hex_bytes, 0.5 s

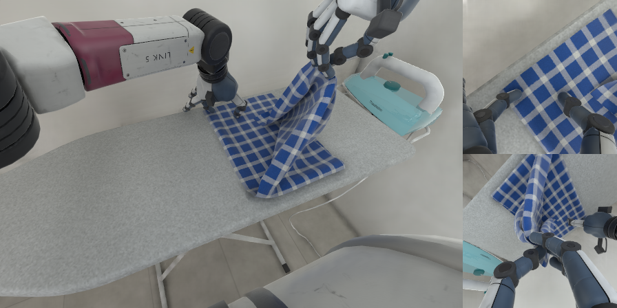R 161 161 350, -13 94 31, -97 -19 18, 0, tips 0 1 143, 23 -5 144, 0 16 148, -23 21 145. L -21 363 481, 10 94 34, 95 0 -30, 54, tips 0 36 145, 23 -102 129, 0 -35 146, -23 -102 129. Camera 1263, 0 75 66, 100 0 0

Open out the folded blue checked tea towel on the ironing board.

800801800800800800FFF8008008008008008008008008008008008007EB800826800800800B7D8007AF80680080080080081A802800800800
